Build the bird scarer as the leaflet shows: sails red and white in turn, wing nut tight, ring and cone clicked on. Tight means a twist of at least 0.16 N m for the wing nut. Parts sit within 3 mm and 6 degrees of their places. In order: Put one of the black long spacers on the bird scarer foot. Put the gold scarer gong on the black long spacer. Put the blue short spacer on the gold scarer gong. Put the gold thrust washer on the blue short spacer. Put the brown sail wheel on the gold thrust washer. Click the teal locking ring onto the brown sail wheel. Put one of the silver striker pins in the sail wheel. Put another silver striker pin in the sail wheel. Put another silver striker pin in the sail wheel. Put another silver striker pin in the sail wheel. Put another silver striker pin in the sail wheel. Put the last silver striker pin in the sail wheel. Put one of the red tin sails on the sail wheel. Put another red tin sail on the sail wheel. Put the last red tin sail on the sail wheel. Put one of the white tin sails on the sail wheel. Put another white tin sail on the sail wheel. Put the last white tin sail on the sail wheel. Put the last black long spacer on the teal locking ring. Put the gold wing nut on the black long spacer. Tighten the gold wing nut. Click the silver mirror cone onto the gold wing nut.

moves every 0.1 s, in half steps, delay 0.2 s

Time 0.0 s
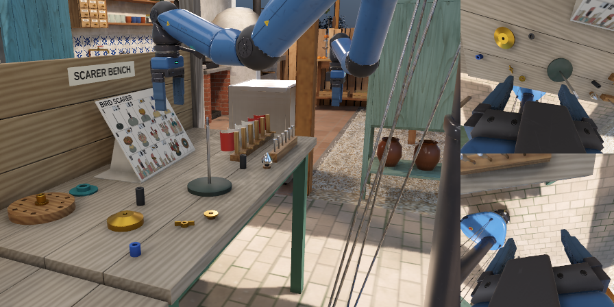C516 R603563662500600500534500594094e601517583 L457542532500600500534500594094e514502478

hold
R500504500 L500504500
R500518500e500518500 L500518500e500518500
R501534499e500536500 L500534500e500536500
R499546499e500544500 L500544500e500544500
R500550500e499542499 L500550500e501544499
R500546500e500542500 L500548500e501542499
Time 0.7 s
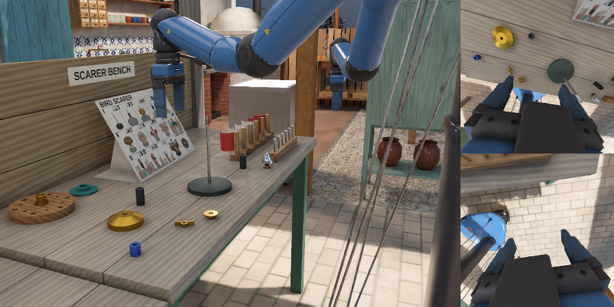C516 R603570662500600500534500594094e601523583 L457549532500600500534500594094e514508478

R500540500e500540500 L500540500e500540500
R500538500e500540500 L501538499e500540500
R501534499e500540500 L501534499e500540500
R501522499e501536501 L500522500e499534501
L500506500
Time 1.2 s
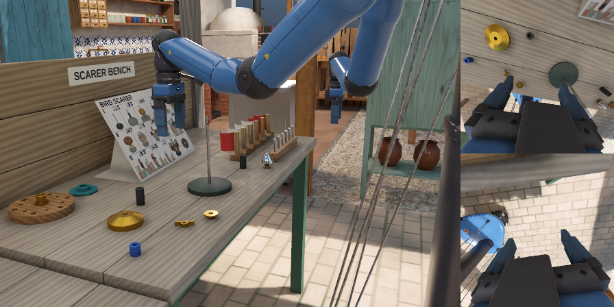C516 R603582662500600500534500594094e601535582 L457561532500600500534500594094e514519478

hold
hold
hold
hold
L494506500503502503460
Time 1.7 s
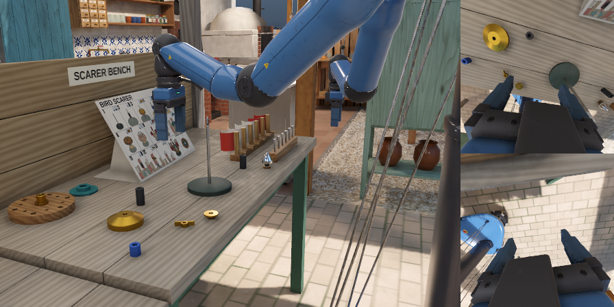C516 R603583661500600500534500594094e601537583 L457562532500600500534500594094e514521478

L489512500504504507460
L485518498505504512460
L482522498508506514500
L477526496512510519500
L472530496515512522500
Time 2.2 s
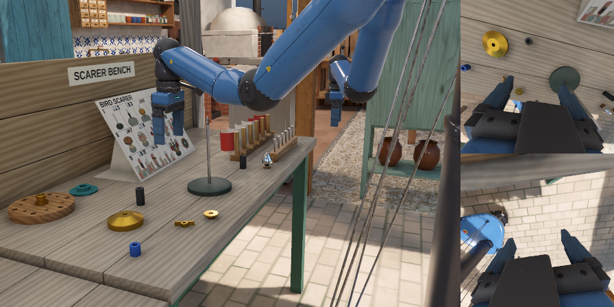C516 R603583662500600500534500594094e601537583 L454565531492600504538499593094e515525476

L470532497513510523463
L472534499513510523500
L473536498515510522500
L473534498515510522500
L473534498513512523500
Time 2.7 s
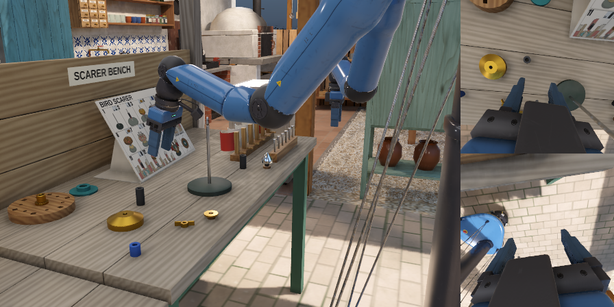C516 R603583661500600500534500594094e601537583 L446575531473594519548496588050e521533468

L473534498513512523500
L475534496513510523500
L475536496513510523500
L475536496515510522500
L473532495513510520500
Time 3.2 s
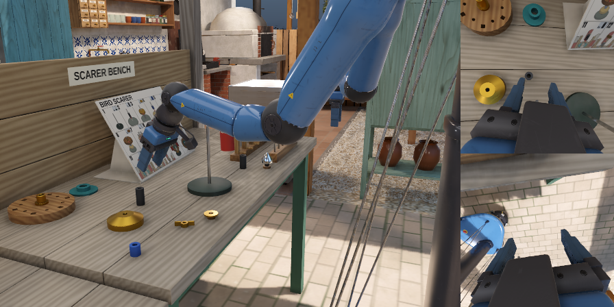C516 R603583661500600500534500594094e601537583 L438585530456583533557498582050e527539460

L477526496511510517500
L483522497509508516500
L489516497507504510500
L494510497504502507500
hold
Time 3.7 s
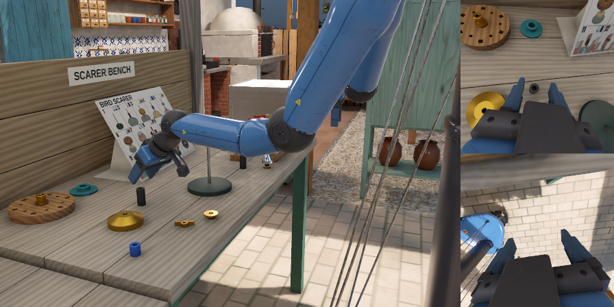C516 R603583661500600500534500594094e601537583 L433592529447572544564499577050e529541456

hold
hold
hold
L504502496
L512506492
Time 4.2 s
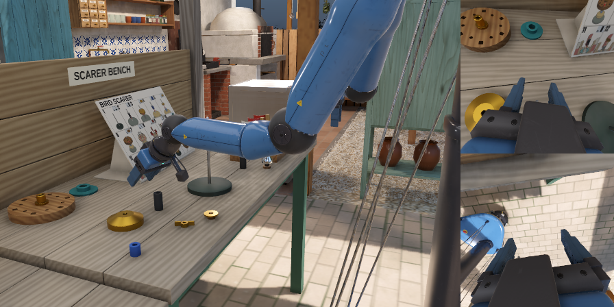C516 R603583661500600500534500594094e601537583 L433592529446571545564500577050e529542456

L518512487
L522516485
L528518483
L532520481
L533524480
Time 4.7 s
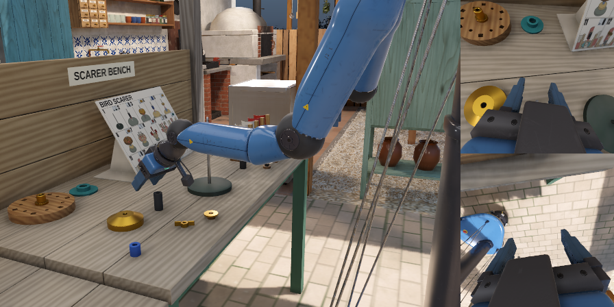C516 R603583661500600500534500594094e601537583 L438596525446571545564500577050e534545452

L532528481
L522530488
L510528493
L504522496
L503514497
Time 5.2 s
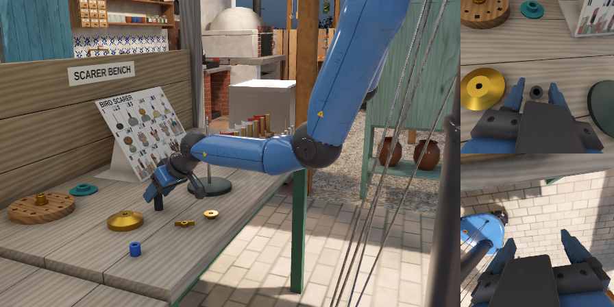C516 R603583661500600500534500594094e601537583 L445603521446571545564500577050e540547448

hold
hold
L500498500500500500462
hold
hold
hold
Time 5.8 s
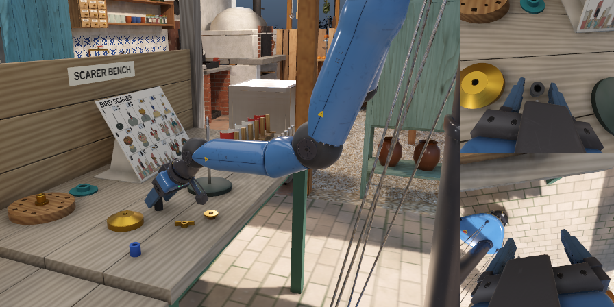C516 R603583661500600500534500594094e601537583 L445605521446571545564500577050e540547448

hold
hold
hold
hold
hold
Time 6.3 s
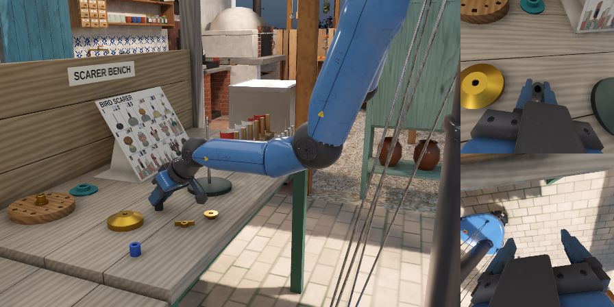C516 R603583661500600500534500594094e601537583 L445605521446571545564500577022e540547448

hold
L500490500
L500474500
L501454501
L503440503
L504428504
L504420504
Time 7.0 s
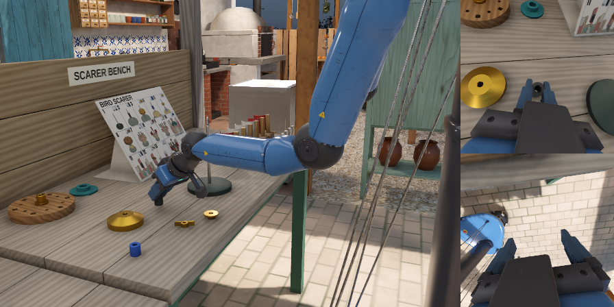C516 R603583661500600500534500594094e601537583 L445598521446571545564500577022e541548448

L510418507
L516418515
L520420522500504500500
L523422528500508500500
L524424529500510500500
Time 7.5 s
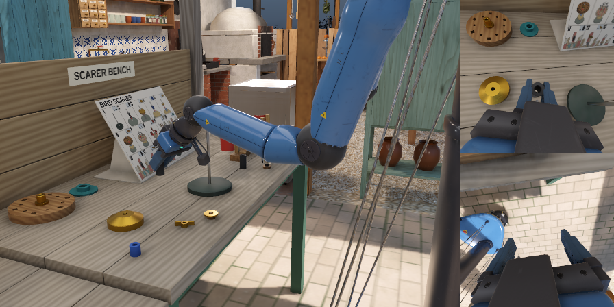C516 R603583661500600500534500594094e601537583 L448575524446571545564500576022e542547449

L526428534500510500500
L528430534500510500500
L531430537500510500500
L535438544501510499500
L539446551501510499500
